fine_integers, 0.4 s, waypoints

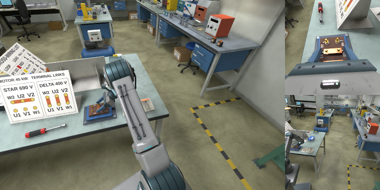R 661 59 64, 22 78 -59, 96 -27 0, 73. Base. Camera -5 108 722, 63 -38 -68, -51 -86 0
66142,5936,6433,-19126,-14525,-9687,7275,0,0,0

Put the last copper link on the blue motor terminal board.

66126,5906,7007,-19061,-14582,-9655,6973,-12,-1,-3
